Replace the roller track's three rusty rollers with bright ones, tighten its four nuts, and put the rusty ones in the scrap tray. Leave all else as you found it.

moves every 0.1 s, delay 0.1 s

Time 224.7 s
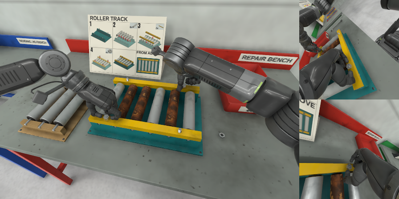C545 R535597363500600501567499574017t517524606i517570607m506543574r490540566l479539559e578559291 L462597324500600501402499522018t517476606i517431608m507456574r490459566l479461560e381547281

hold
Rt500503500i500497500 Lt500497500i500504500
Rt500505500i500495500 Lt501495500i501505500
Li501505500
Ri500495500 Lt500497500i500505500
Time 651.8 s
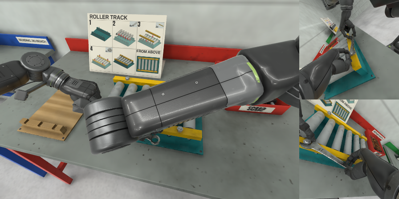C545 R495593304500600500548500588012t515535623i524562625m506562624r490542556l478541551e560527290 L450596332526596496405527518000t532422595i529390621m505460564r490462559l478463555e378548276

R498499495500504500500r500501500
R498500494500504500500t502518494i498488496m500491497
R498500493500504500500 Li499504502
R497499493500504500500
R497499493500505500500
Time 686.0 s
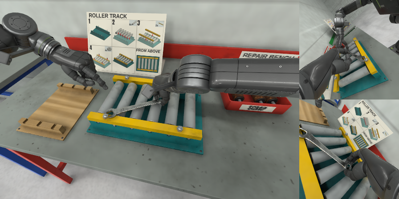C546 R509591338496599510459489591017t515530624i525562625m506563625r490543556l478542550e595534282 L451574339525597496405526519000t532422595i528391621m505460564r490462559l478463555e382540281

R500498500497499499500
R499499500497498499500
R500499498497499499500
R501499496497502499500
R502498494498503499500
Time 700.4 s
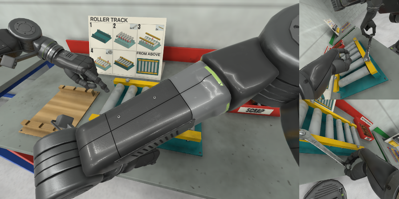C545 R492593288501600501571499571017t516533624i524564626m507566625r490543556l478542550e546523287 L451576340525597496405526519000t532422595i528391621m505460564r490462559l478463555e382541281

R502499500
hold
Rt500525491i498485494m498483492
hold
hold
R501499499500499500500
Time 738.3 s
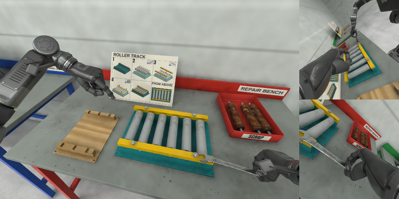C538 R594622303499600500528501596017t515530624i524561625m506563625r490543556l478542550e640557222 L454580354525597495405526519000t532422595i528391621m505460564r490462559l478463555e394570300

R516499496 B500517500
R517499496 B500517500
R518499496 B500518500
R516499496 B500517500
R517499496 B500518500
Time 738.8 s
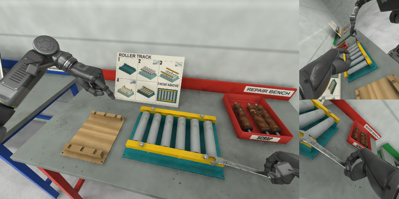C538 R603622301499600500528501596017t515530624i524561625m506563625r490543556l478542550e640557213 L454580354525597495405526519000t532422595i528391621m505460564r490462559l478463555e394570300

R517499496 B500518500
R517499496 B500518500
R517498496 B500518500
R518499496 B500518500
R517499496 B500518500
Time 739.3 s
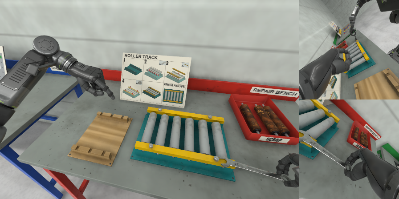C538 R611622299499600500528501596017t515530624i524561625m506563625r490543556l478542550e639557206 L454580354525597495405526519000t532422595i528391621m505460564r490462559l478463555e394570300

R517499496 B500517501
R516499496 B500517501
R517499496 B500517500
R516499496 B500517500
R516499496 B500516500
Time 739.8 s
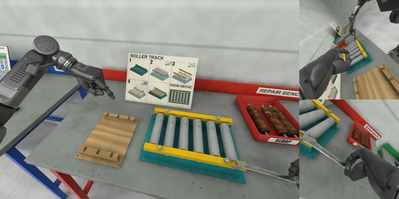C538 R621622297499600500528501596017t515530624i524561625m506563625r490543556l478542550e638557200 L454580354525597495405526519000t532422595i528391621m505460564r490462559l478463555e394570300

R515499496e498503493 B500516500
R515499497t502527490m500486494 B500516500
R514499497 B500515500
R513498497 B500514500
R513499497 B500514500
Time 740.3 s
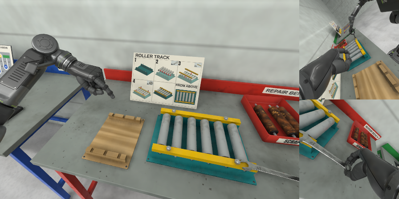C539 R629621295499600500528501596018t515530624i524561625m506563625r490543556l478542550e637557196 L454579354525597496405526519000t532422595i528391621m505460564r490462559l478463555e394570300

R513499497 B500514500
R512499497 B500513500
R511499497 B500512500
R510499498 B500511500
R509499498 B500510500
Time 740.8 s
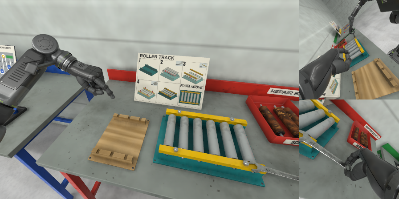C539 R636621294499600500528501596018t515530624i524561625m506563625r490543556l478542550e637557194 L454579354525597495405526519000t532422595i528391621m505460564r490462559l478463555e394570300

R509499498 B500509500
R508499498e500500499 B500508500
R507499498e500501499 B500508500
R506499498 B500507500
R505499499 B500506500
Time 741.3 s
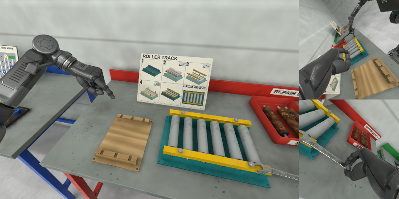C538 R640622293499600500528501596018t515530624i524561625m506563625r490543556l478542550e636557193 L454579354525597496405526519000t532422595i528391621m505460564r490462559l478463555e394570300

R504498499 B500505500
R503499499 B500504500
R502499499t503527489 B500503500
R501499500 B500502501
hold
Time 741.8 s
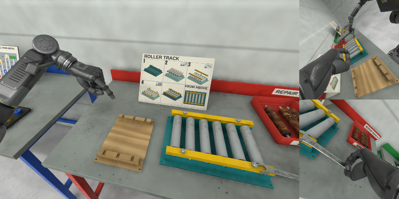C538 R642622293499600500528501596018t515530624i524561625m506563625r490543556l478542550e636557193 L454579354525597495405526519000t532422595i528391621m505460564r490462559l478463555e394570300

R500499500
hold
hold
R500499504501501500500
R501499507
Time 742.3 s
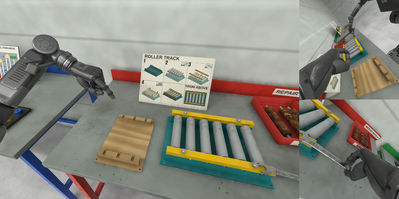C538 R643622293499600500528500596017t515530624i524561625m506563625r490543556l478542550e635557193 L454579354525597495405526519000t532422595i528391621m505460564r490462559l478463555e393570300

R501499510501501500500
R501498511501501500500
R501498512501502500500t505528490
R501498512501502499500
R502499514502502499500
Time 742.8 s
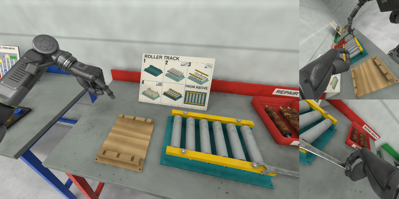C538 R644622298499600502530499595017t512530624i524560625m507564625r490543556l478542550e637557197 L454579354525597496405526519000t532422595i528391621m505460564r490462559l478463555e393570300

R502499515502502499500t508528489i498489496
R502499516503502499500
R503499517504502499500
R503499518504503499500
R504499518504503498500
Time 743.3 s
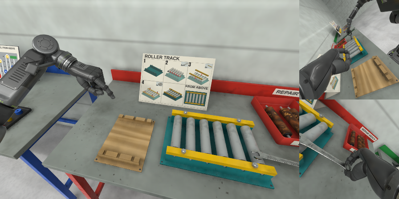C538 R645622306500600506533494594017t515530624i524561625m507564625r490543556l478542550e638557204 L454579354525597495405526519000t532422595i528391621m505460564r490462559l478463555e393570300

R504499518504502498500
R504499516504502498500
R503498514504502499500
R503498513504501499500
R503499514503501498500
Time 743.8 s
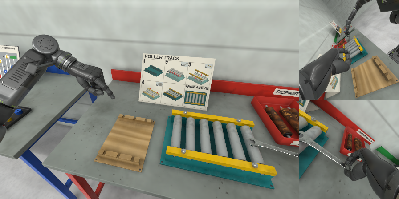C539 R647622315503599513537487592017t516530624i525561625m507564625r490543556l478542550e639557210 L454579354525597495405526519000t532422595i528391621m505460564r490462559l478463555e393570300

R502499514503501498500
R502498514503502498500
R502498512503502499500
R502498512503501499500
R502499511503501498500
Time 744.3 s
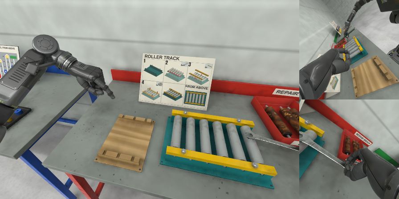C539 R649622323506598518538482591017t516530624i525561625m507564625r490543556l478542550e640558216 L454579354525597495405526519000t532422595i528391621m505460564r490462559l478463555e393570300

hold
R500498502
hold
hold
hold
R502500506500501500500
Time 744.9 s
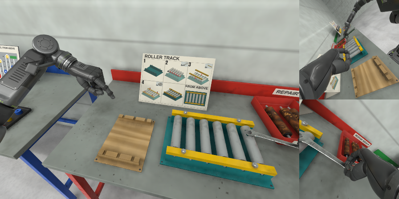C539 R650622326507598520539479590017t516530624i525561625m507564625r490543556l478542550e640558219 L454579354525597495405526519000t532422595i528391621m505460564r490462559l478463555e393570300

R504501513
R504501516499501501500
R504499516e499497518
R504498514
R503498512
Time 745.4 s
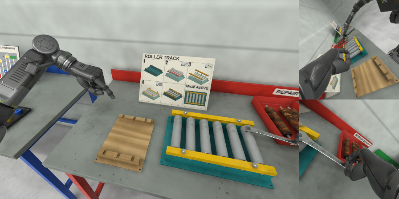C539 R651623332506598519540480589017t516530624i525561625m507564625r490543556l478542550e639558225 L454579354525597495405526519000t532422595i528391621m505460564r490462559l478463555e393570300

R502499509
R502498508499501500500
R502499506496501501500
R501498505494500502500
R500498504492500504500
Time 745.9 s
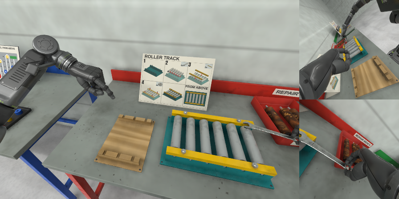C538 R653623337506598516541483590017t516530624i525561625m507564625r490543556l478542550e638558232 L454579354525597495405526519000t532422595i528391621m505460564r490462559l478463555e393570300

R500498504491500505500
R501497504491500504500
R500497504493500503500
R500497504496500501500
R500498505
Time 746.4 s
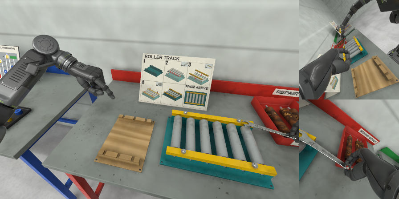C539 R653623339499600503541498591017t516530624i525561625m507564625r490543556l478542550e637557240 L454579354525597495405526519000t532422595i528391621m505460564r490462559l478463555e393570300

R500498507
R501498507
hold
R500498501
R500498499
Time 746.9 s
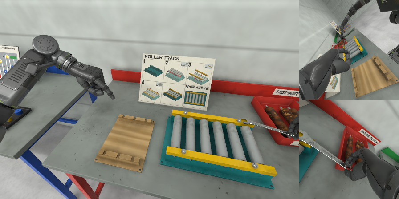C539 R654622342499600500541500591017t516530624i525561625m507564625r490543556l478542550e636557244 L454579354525597495405526519000t532422595i528391621m505460564r490462559l478463555e393570299

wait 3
R498498499500499499500
hold
R497497500
R497498500
R496498500
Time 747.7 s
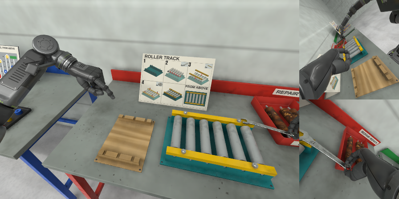C539 R653622342500600500540500592017t516530624i524561625m507564625r490543556l478542550e636557243 L454579354525597495405526519000t532422595i528391621m505460564r490462559l478463555e393570300

R496499499499500500500
R495499499
R495499500
R499498499
R500498500
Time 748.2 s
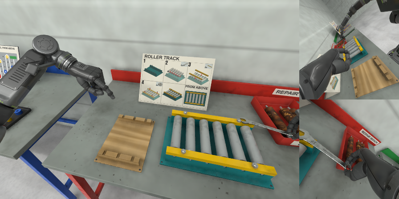C539 R652622342500600499540501591017t516530624i524562625m507563625r490543556l478542550e636557244 L454579354525597495405526519000t532422595i528391621m505460564r490462559l478463555e393570300

hold
hold
hold
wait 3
R498498498
R498498497501500499500
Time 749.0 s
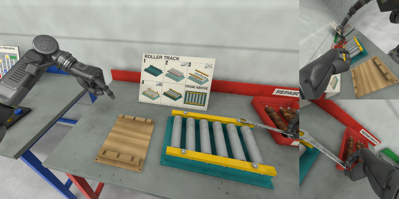C539 R652622342500600500540501592017t516530624i524562625m507563625r490543556l478542550e635557244 L454579354525597495405526519000t532422595i528391621m505460564r490462559l478463555e393570300

hold
R499499499500499499500
R499499500500498500500
R500499500500498500500
R500498501500498500500
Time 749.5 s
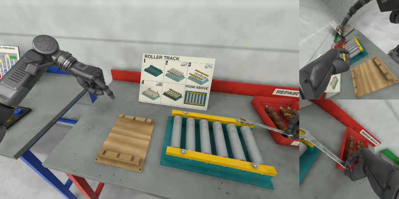C539 R652622342500600500539500592017t517530624i524562625m507563625r490543556l478542550e636557243 L454579354525597495405526519000t532422595i528391621m505460564r490462559l478463555e393570300

R498498499500500500500t502527490
R497498497500502500500
R496498495500503500500
R496498494500503500500
hold
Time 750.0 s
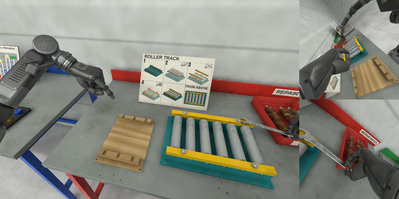C539 R651622341500600500541500591018t516530624i524562625m507563625r490543556l478542550e636557242 L454579354525597495405526519000t532422595i528391621m505460564r490462559l478463555e393570300

R500498500
R500499503500499500500
R500499503500498500500
hold
R499498501
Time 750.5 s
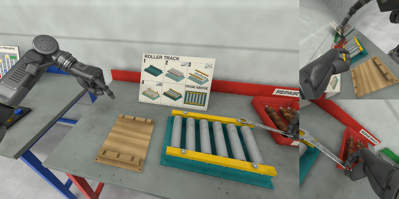C539 R652622342500600500540500592018t516530624i524562625m507563625r490543556l478542550e636557242 L454579354525597495405526519000t532422595i528391621m505460564r490462559l478463555e393570300

R498498500
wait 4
R498497499
R498497498
R498497498
R499498498500499500500
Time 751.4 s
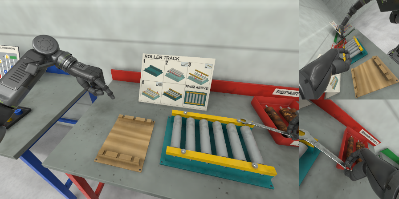C539 R651622342500600500540500592018t516530624i524562625m507563625r490543556l478542550e636557242 L454579354525597495405526519000t532422595i528391621m505460564r490462559l478463555e393570300

R499498500500498500500
R500498501500498500500
R500498501500498500500t501527490
R498498499500500500500
R497498497500502500500
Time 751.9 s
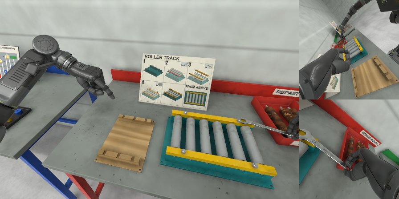C539 R652622342500600500538500592018t516530624i524562625m507563625r490543556l478542550e636557242 L454579354525597495405526519000t532422595i528391621m505460564r490462559l478463555e393570300

R497498495500503500500
R498499494500503499500
R499499496
R500499500500500500500
R500498502500499500500
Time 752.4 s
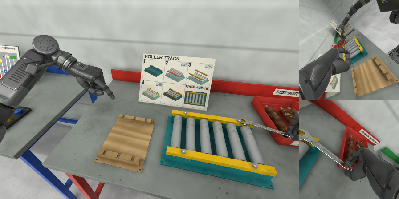C539 R651622340500600500541499591018t516530624i524562625m507563625r490543556l478542550e636557241 L454579354525597495405526519000t532422595i528391621m505460564r490462559l478463555e393570300

R499499503500498500500
hold
R499498500
R498498500
hold
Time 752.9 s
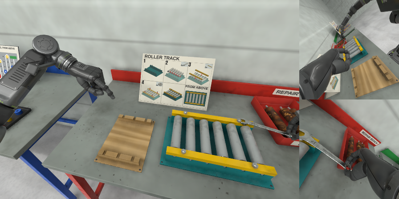C539 R651622341500600500540500592018t516530624i524561625m507563625r490543556l478542550e636557242 L454579354525597495405526519000t532422595i528391621m505460564r490462559l478463555e393570299

hold
hold
R499498499
R497498499
R496498499
R495498499
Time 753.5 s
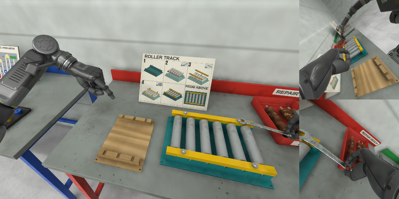C539 R650622342500600500540500592018t516530624i524561625m507563625r490543556l478542550e636557242 L454579354525597495405526519000t532422595i528391621m505460564r490462559l478463555e393570300

R495498499
R495498500
R496498500
R495498500
R495498500
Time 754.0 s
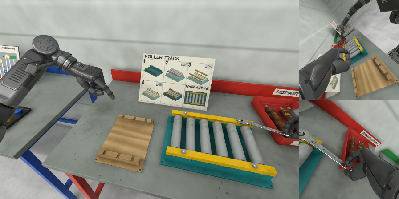C539 R648621342500600500540500592018t516530624i524561625m507563625r490543556l478542550e636557242 L454579354525597495405526519000t532422595i528391621m505460564r490462559l478463555e393570300

R495498500
R495499500
R497499500
hold
hold
R495498496500503500500
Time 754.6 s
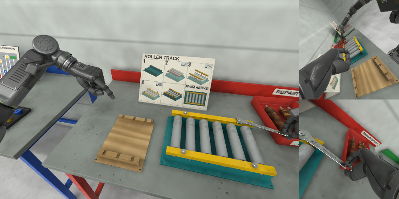C539 R646621342500600500540500592018t516530624i524561625m506563625r490543556l478542550e636557242 L454579354525597495405526519000t532422595i528391621m505460564r490462559l478463555e393570300

R493498491500506500500
R492498489500507500500
R492498489500507500500
R492498490500507500500
R492497490500507501500
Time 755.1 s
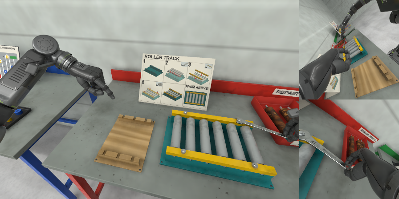C539 R644621338501600500549500587018t516530624i524562625m506563625r490543556l478542550e637556239 L454579354525597495405526519000t532422595i528391621m505460564r490462559l478463555e393570300

R491498490500507501500
R491499490500507500500
R490499490500508500500
R489498490499508500500
R489499491499507500500
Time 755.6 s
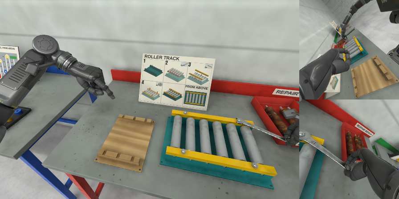C539 R641621334500600501560499580018t516530624i524562625m506563625r490543556l478542550e637556236 L454579354525597495405526519000t532422595i528391621m505460564r490462559l478463555e393570300

R490499491500507500500
R490499491500507500500
R489499491500507500500
R489499492500507500500
R489498492500507500500
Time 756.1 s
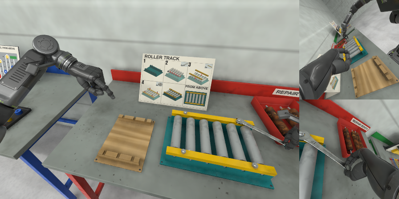C539 R636621329501600500570499571018t516530624i524562625m506563625r490543556l478542550e638557235 L454579354525597495405526519000t532422595i528391621m505460564r490462559l478463555e393570300

R489498492500508501500
R489498492500508501500e499496504
R489498492499507500500
R488498492499507500500
R488499492500507500500
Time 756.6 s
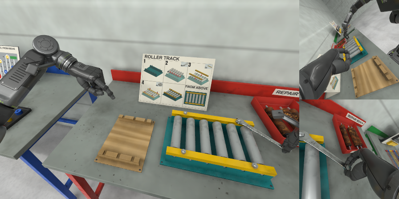C538 R632621326500600501579499561018t516530624i524562625m507563625r490543556l478542550e638556236 L454579354525597495405526519000t532422595i528391621m505460564r490462559l478463555e393570300

R488499493500507500500
R488499494500508500500
R488499494499508501500
R487499494499507501500
R487499494500507500500
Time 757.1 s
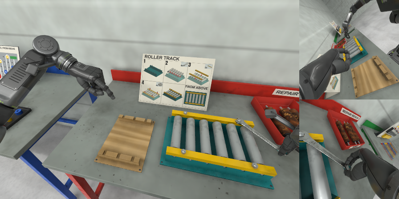C538 R626621323501600500587499549018t516530624i524562625m507563625r490543556l478542550e637556239 L454580354525597495405526519000t532422595i528391621m505460564r490462559l478463555e393570300

R487499494500507500500
R487499495500507500500
R486500495499507501500
R486500495499507501500
R486499496500508500500
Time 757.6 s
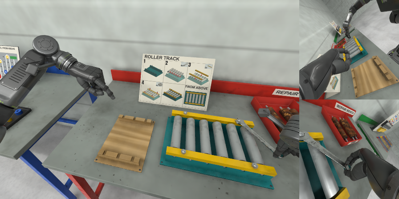C538 R621622320501600500593499538018t516530624i524562625m507563625r490543556l478542550e636557243 L454580354525597495405526519000t532422595i528391621m505460564r490462559l478463555e393570300

R486498496500508500500
R486498496500507500500
R485499496500507501500
R485499497499507501500
R485498497499507501500
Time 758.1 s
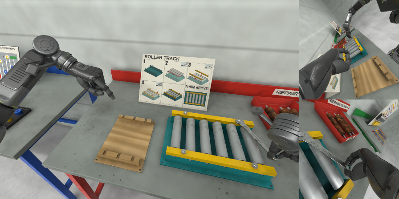C538 R615621319501600501597499524017t516531624i524562625m507564625r490543556l478542550e634557248 L454580354525597495405526519000t532422595i528391621m505460564r490462559l478463555e393570300

R485498498500507500500e494498514
R485499498500507500500
R485499499500507501500
R484499499500507501500
R485499500500507501500
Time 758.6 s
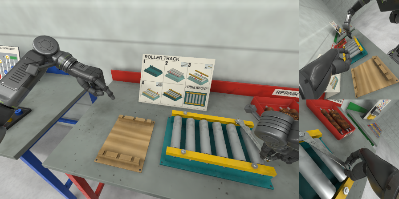C538 R608622318501600500599499511017t516531624i524562626m507564625r490543556l478542550e631558254 L454580354525597495405526519000t532422595i528391621m505460564r490462559l478463555e393570300

R484499500499507501500
R485499501499508501500
R485499501500508500500
R484499501500507500500e491498515
R484499501500507501500
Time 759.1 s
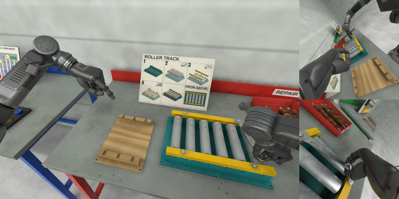C538 R602622318501600500600499497017t515531624i525563626m507565625r490543556l478542550e627559261 L454580354525597495405526519000t532422595i528391621m505460564r490462559l478463555e393570300

R485498502500507501500e491495514
R485499502500507501500
R484499503500507501500e490494515
R484499503500507501500
R484498504500507501500e489494514
